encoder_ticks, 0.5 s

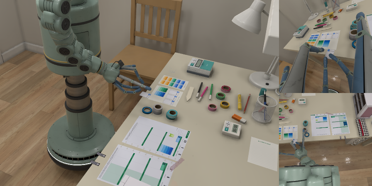R joints -14 30 31 28 68 16 -34, 340 251 51, 17 84 -52, 6 -53 -84, 24, tips 0 -18 191, 133 -43 170, 11 15 191, -11 15 191, -133 -43 170. Torso joints 230. Camera 1366 -188 807, -75 32 -58, 36 93 4
1883,2392,2402,2367,2826,2231,1658,24,0,-18,191,133,-43,170,11,15,191,-11,15,191,-133,-43,170,230

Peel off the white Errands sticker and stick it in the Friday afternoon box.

1907,2432,2450,2431,3175,2261,1346,24,0,-18,191,133,-44,170,11,15,191,-11,15,191,-133,-43,171,230
